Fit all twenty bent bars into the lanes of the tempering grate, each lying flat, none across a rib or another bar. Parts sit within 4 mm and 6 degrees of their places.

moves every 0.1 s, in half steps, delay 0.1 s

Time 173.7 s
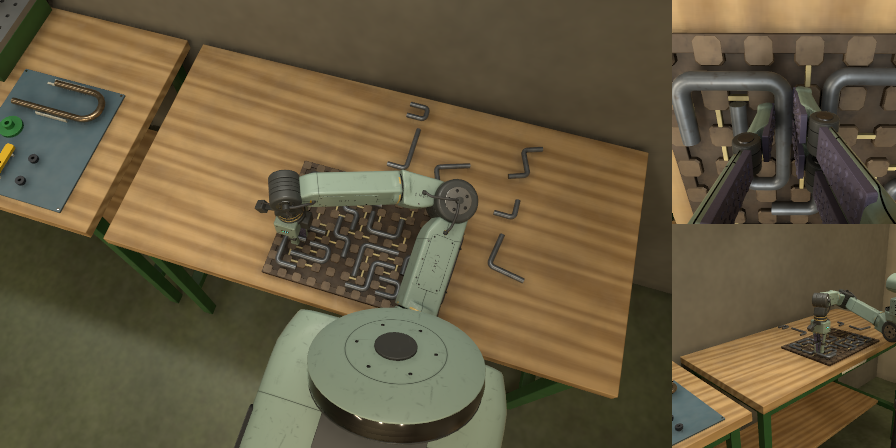C567 R468821381500600500530500595013e556777382

R500508500
R500506500
R500504500
R500504500
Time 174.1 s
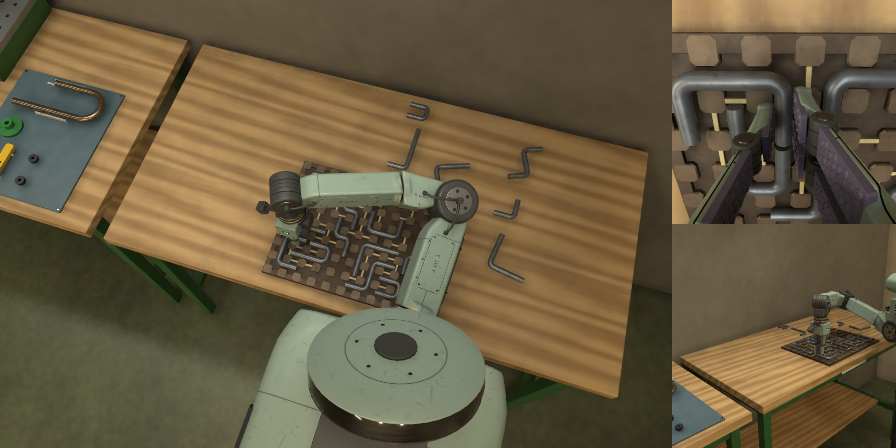C567 R468823381500600500530500595013e557778382

hold
hold
R500500500500500500514
R500500500500500500508
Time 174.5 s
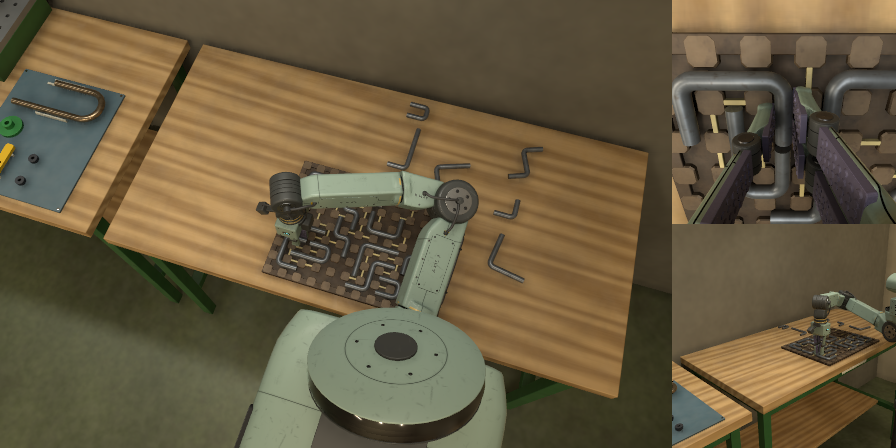C567 R468824381500600500530500595013e557778382

hold
hold
hold
hold
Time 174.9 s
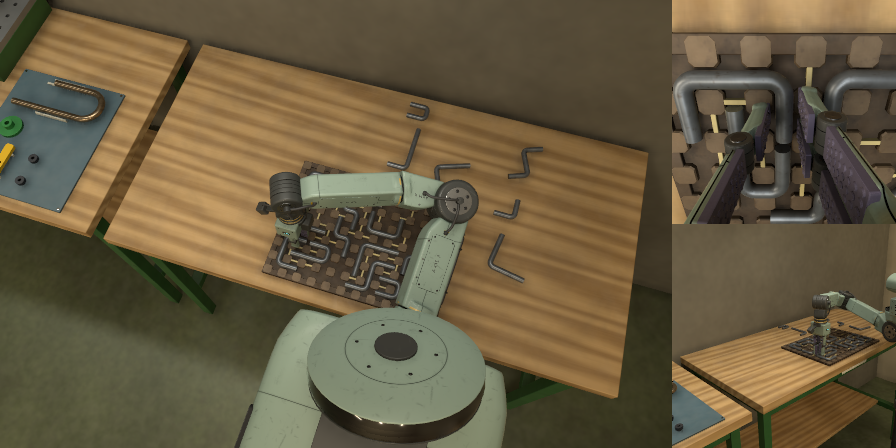C567 R468824381500600500530500595021e557778382

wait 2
R500496500
R500488500
R499476498
R502466499
R509468503500502500500
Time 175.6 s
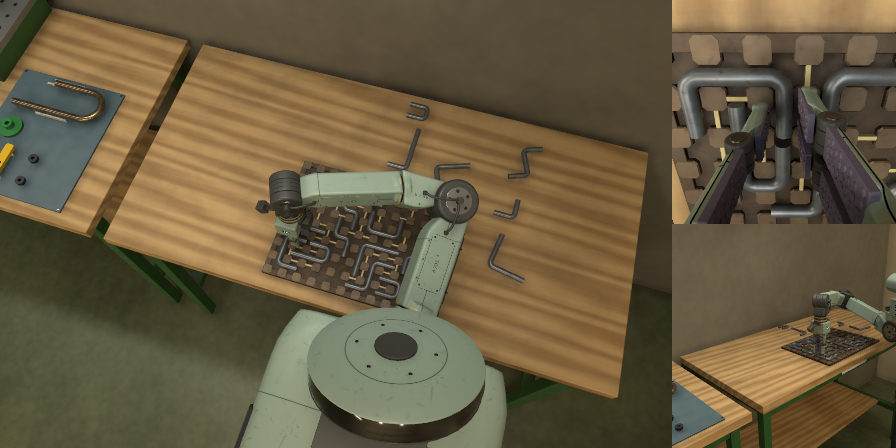C567 R468821381500600500530500595021e556777382

R519476506500504500505
R534482512500508500500
R549486519500512500500
R569492523500516500497e566482457
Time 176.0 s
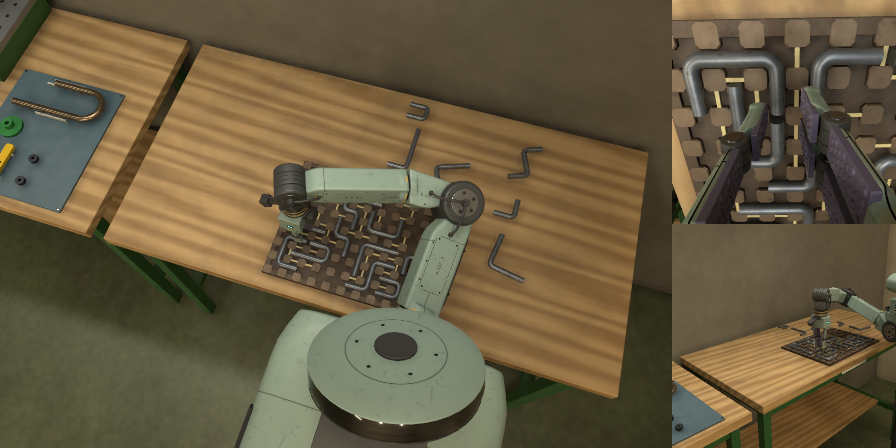C567 R473815383500600500535500594026e563775378

R584496529500518500500
R591498533500520500500
R594500536500522500500
R597500537499524498500e566504444
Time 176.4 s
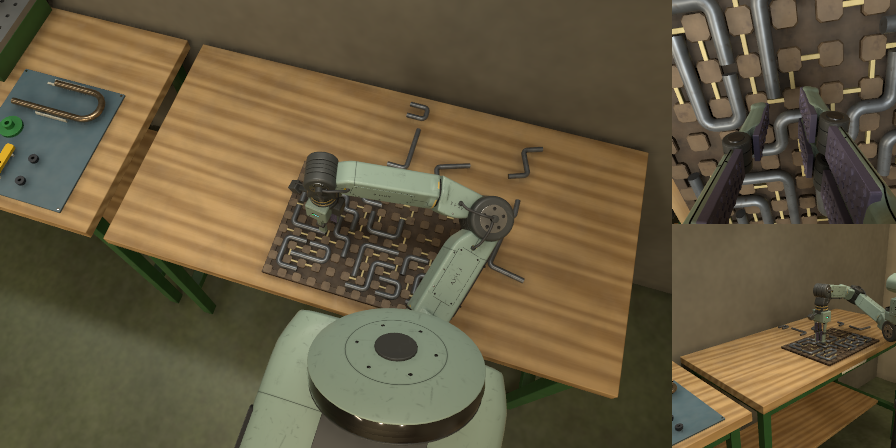C567 R489814389500600500546500589023e575774370

R594500536499524498500e559480432
R596500535499522498500
R596498533500522500504
R596498533502522499500
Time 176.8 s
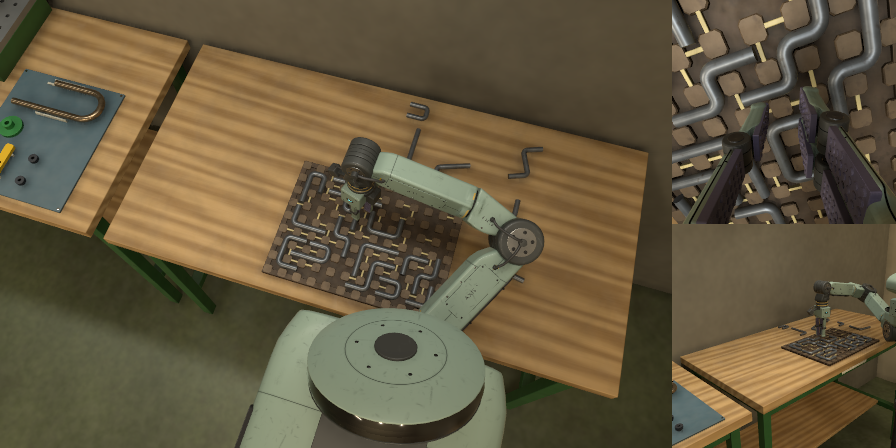C567 R510814396500600499560500580023e588773357

R598500533501522497500
R596500533499522498500
R591500533500522500500e525490454
R592502534502522499500
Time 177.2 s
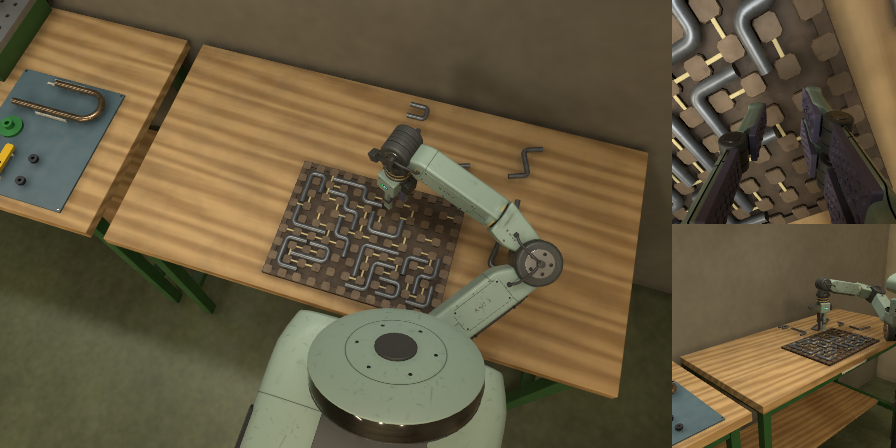C567 R531814403500600500573501569027e597776346

R592500534501522497500
R594500536499522498505
R594498536499522498500
R594498534502524499500
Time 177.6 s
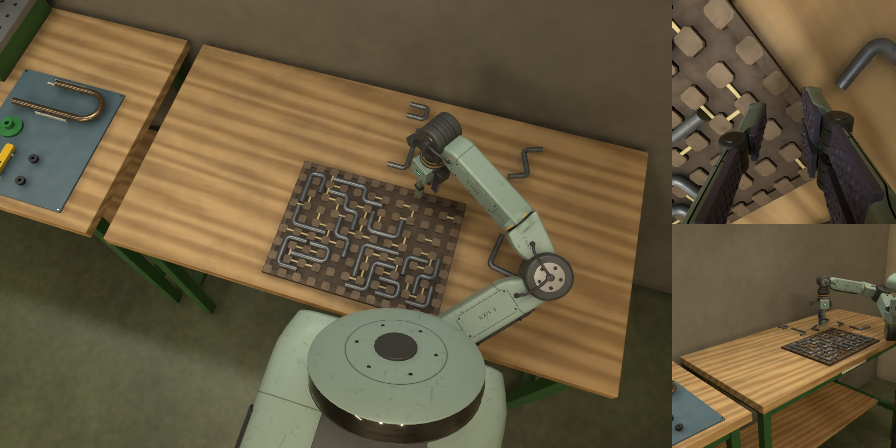C567 R551814411500600499583501556028e601775339

R593500532502524499496
R589500531501522497500
R589500533501522497500
R594498534501522497500
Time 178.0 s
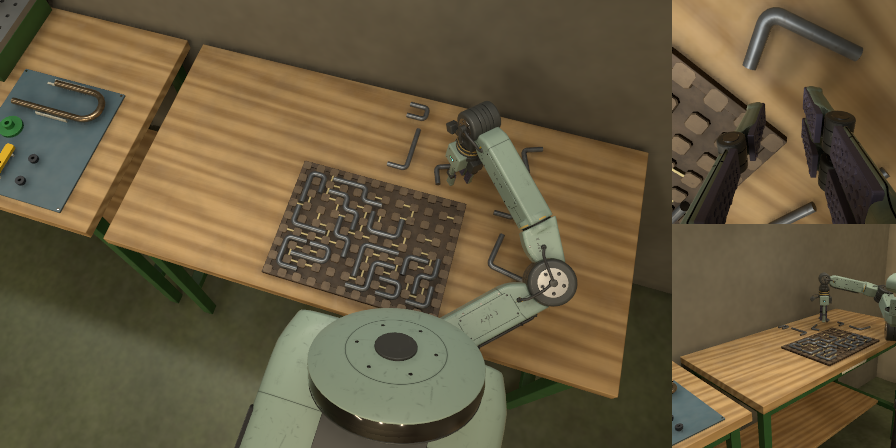C567 R571814418499600500592501540029e602776336

R594498534500522500500
R594500534500522500500
R594502534501520497500
R589502533501520497500
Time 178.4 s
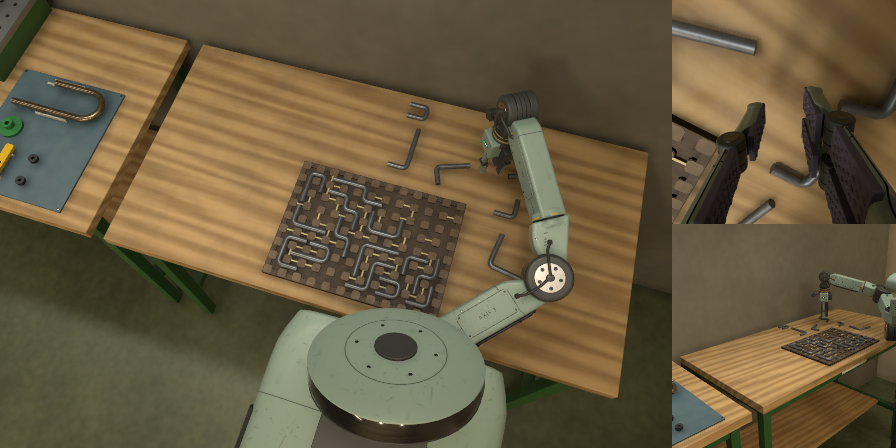C567 R593813425499600499597501524029e601776339

R584502535501520497500
R572508533501518497500
R555514526501514497500
R540520518501510497500
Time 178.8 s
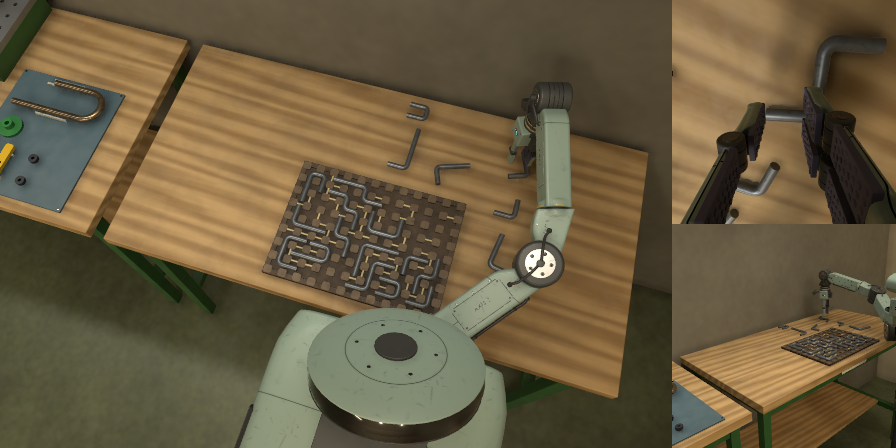C567 R612815433499600499600501508029e596777348

R525522513501506497500
R511516507
hold
hold
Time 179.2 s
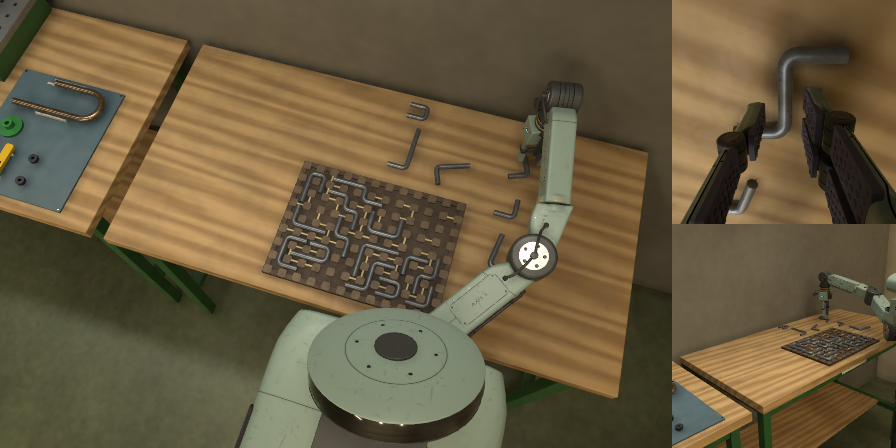C567 R617818435500600499600500504029e596779350

hold
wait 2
R499500503
hold
hold
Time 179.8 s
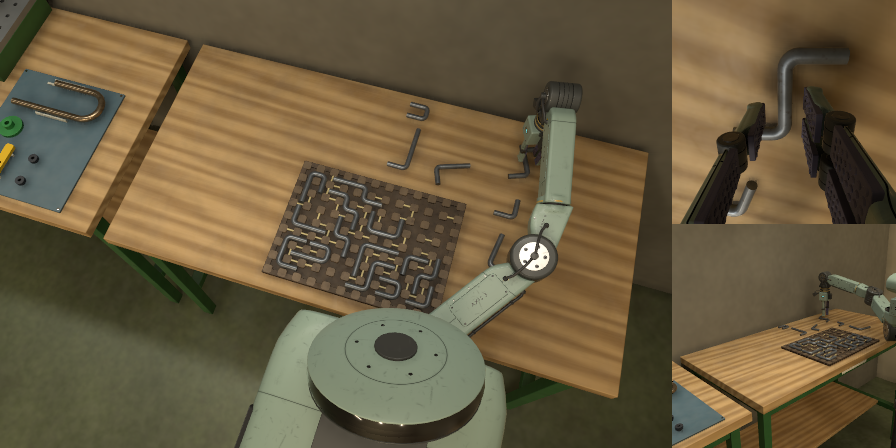C567 R617818435500600500600500504029e596779350

hold
R500508500
R501516502
R501524502
R501526502
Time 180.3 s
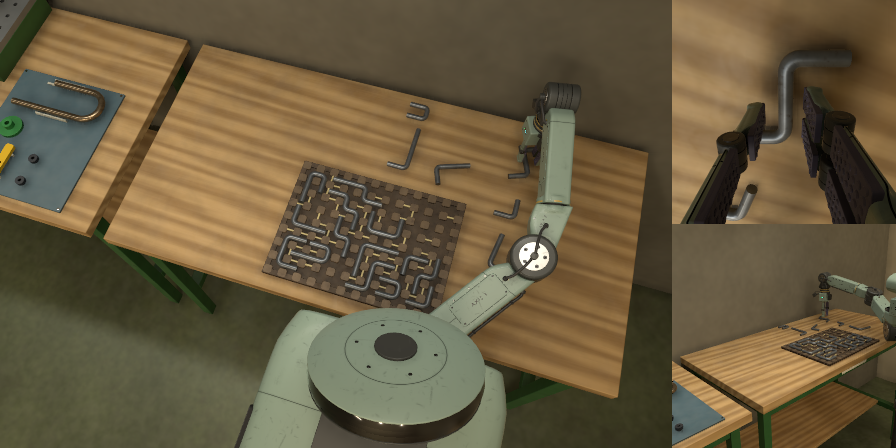C567 R617821435500600500600500504029e596780350

R502524499
R500520500
R500514500
R501508502
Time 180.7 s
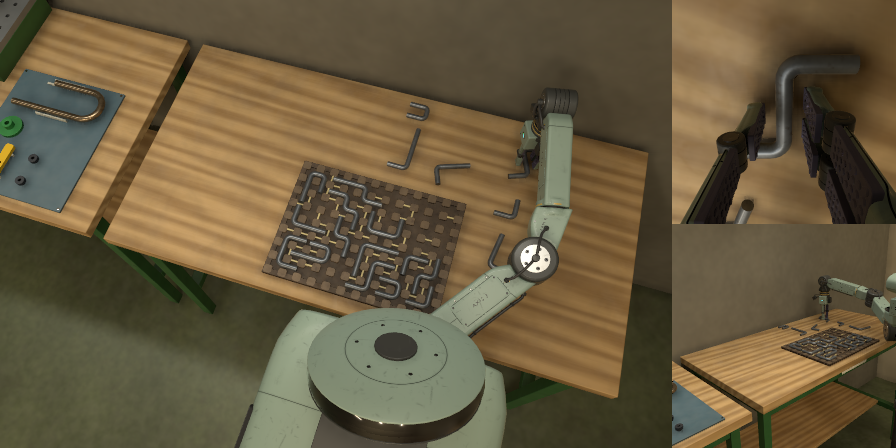C567 R617826435500600500600500504029e597782349

hold
hold
R500500500500500500471
hold
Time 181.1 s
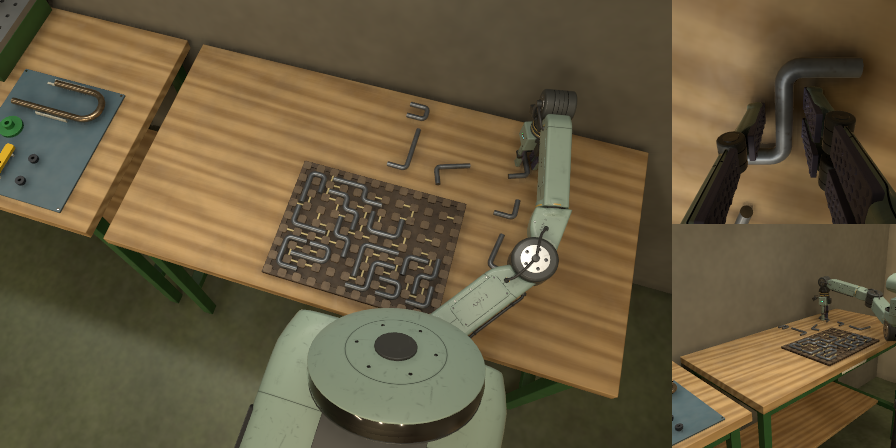C567 R617826436500600500600500504029e597783349

hold
hold
hold
hold
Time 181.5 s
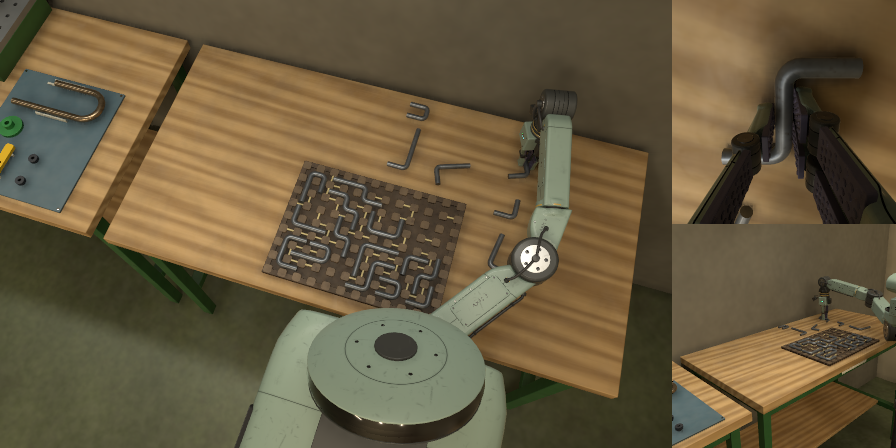C567 R617826436500600500600500504013e597783349

hold
hold
hold
hold
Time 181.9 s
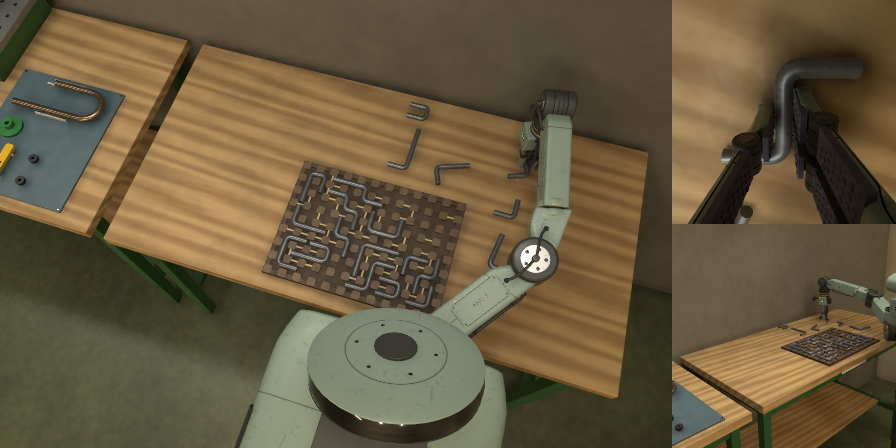C567 R617826436500600500600500504013e597783349

R499494498
R499486498
R500474500
R500464500
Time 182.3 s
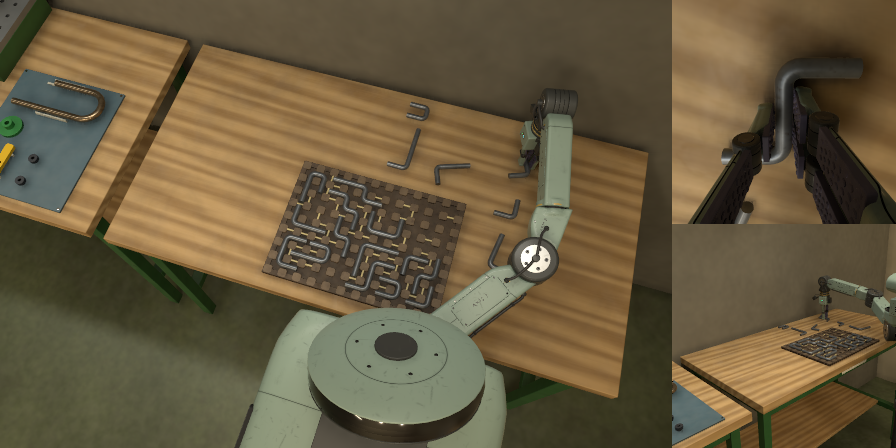C567 R617824435500600500600500504013e597782349

R492460494
R484460489500502500500
R472468480500506500500
R459476472500508500500
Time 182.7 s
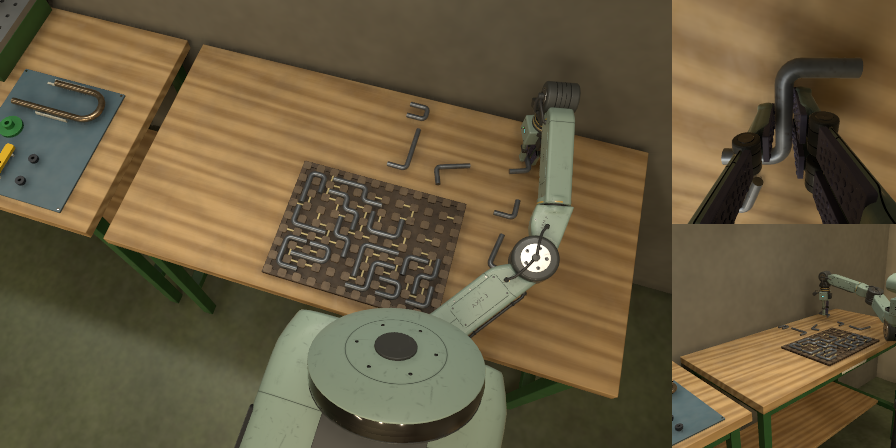C567 R615816434500600500600500503013e596778349

R447484463500508500500
R437488458501510502500
R427492453499512503500
R422496450499512503500
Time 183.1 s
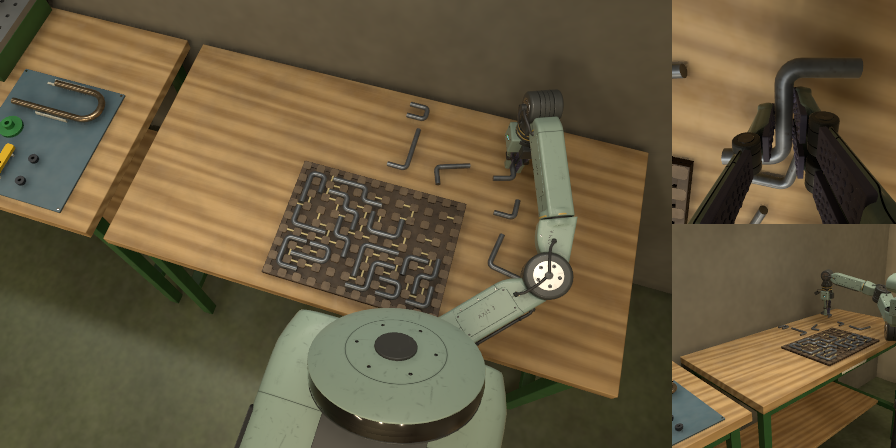C567 R603813426501600501600499496013e601776339

R418498450499512503500
R420500449499514503500
R420500449498514501500
R416500446498512501500
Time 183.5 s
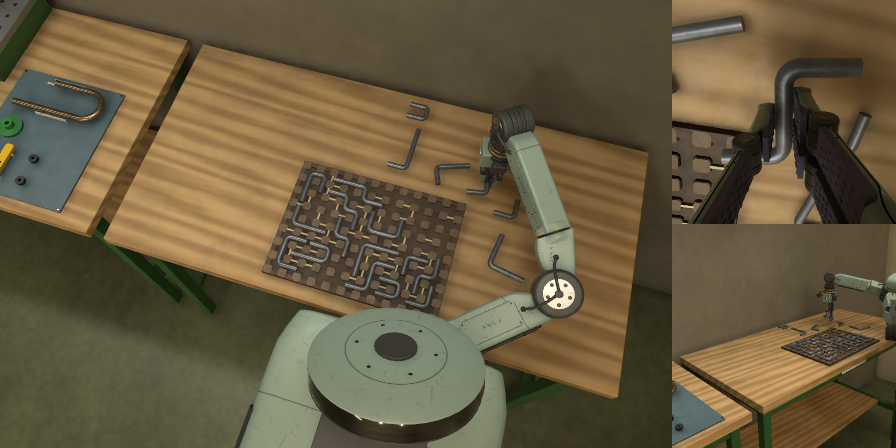C567 R583813413501600501599499485013e604773328

R417498448499512503500
R419500447499514503500e504496480
R425500447499512503500
R432502449499510503500
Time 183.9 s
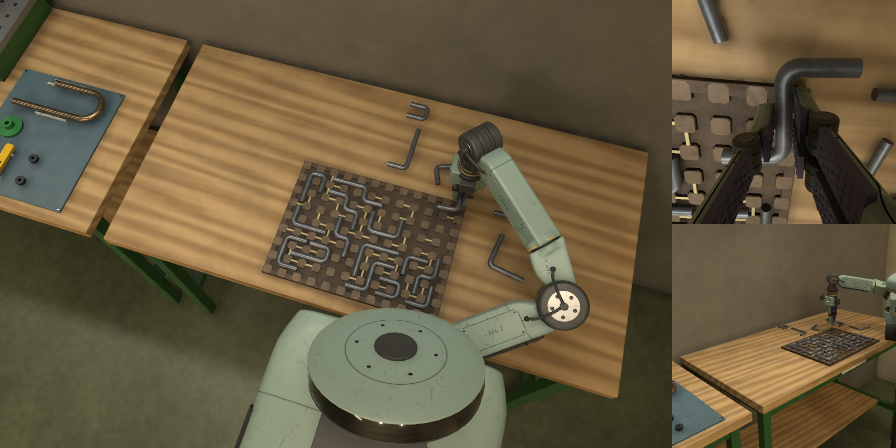C567 R568813403501600500597499477013e605771324

R443508456499510503500
R453514467498508501500
R465518478498506501500
R476520485
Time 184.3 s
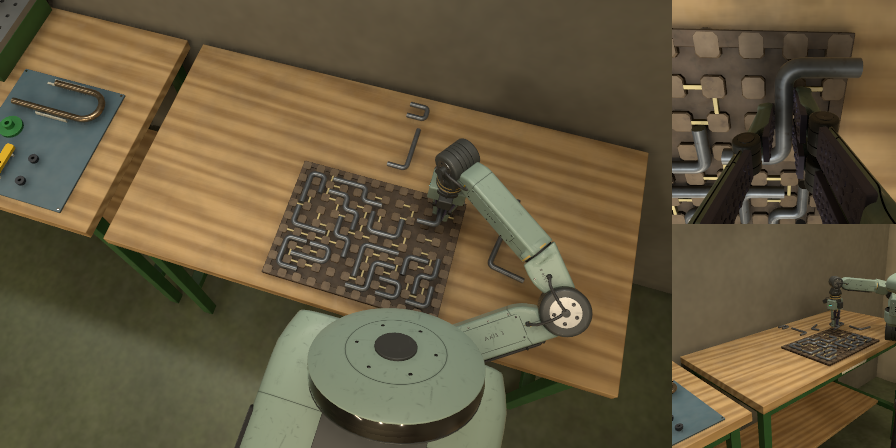C567 R556816394501600500596499470013e605770320

R489512493501502502500
hold
hold
R500500500
R500502500
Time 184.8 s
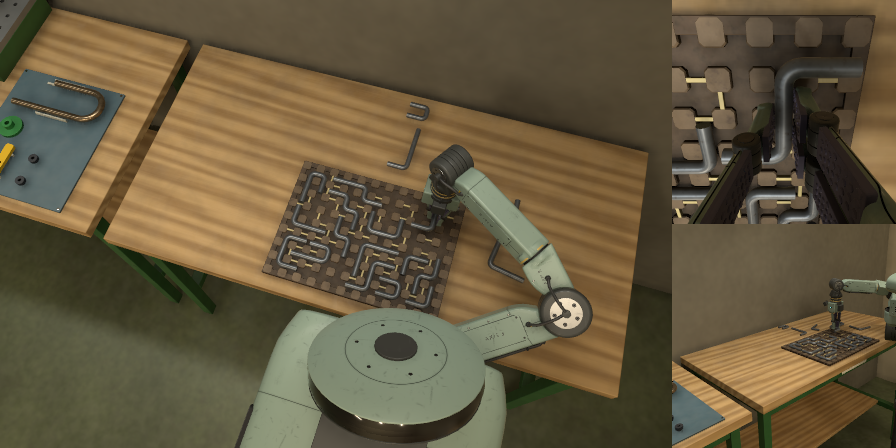C567 R554818393500600500595500470013e605770320

R500506500
R499508503
R499508503
R501508502
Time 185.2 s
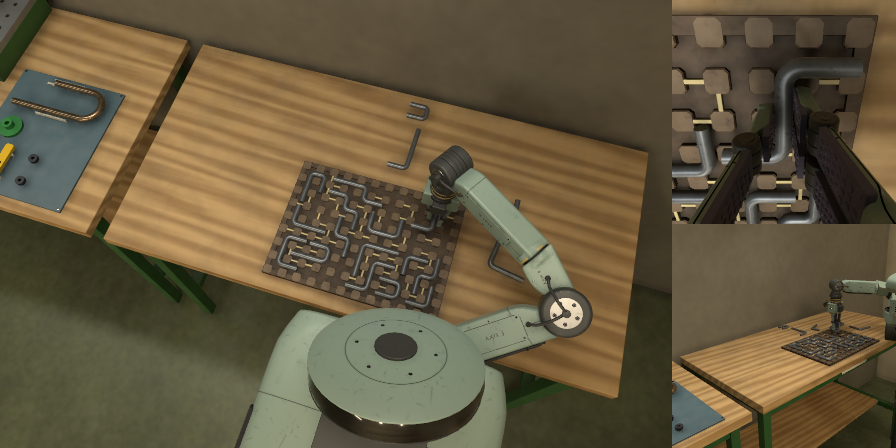C567 R554819393500600500595500470013e606771320

R501508502
R501508502
R500508500
R499508498
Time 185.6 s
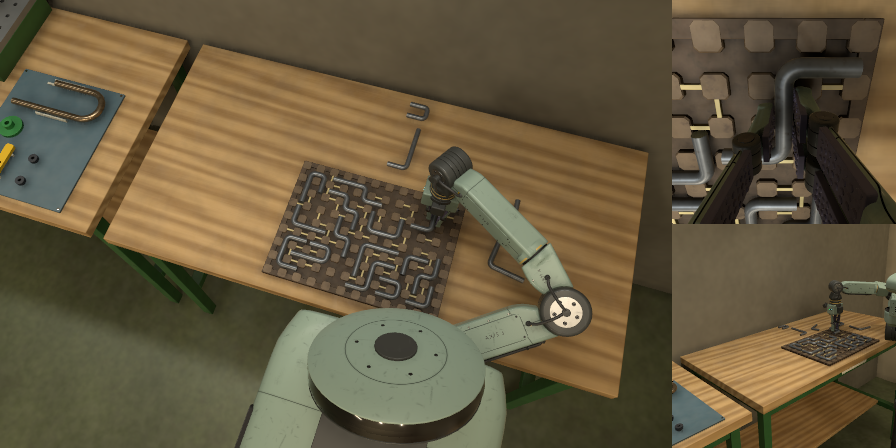C567 R554821394500600500595500470013e606772321

R500506500
R500504500
R500504500
hold
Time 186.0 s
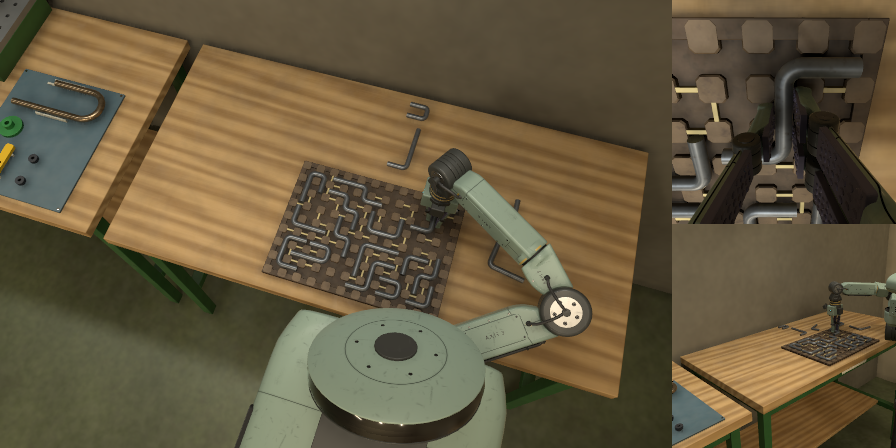C567 R554823394500600500595500470013e606773321

hold
hold
R500500500500500500514
R500500500500500500508
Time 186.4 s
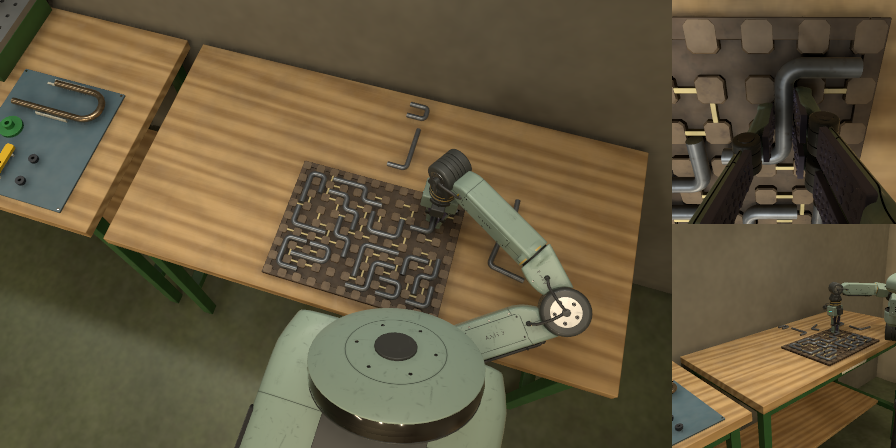C567 R554824394500600500595500470015e606773321

hold
R500500500
hold
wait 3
R500494500
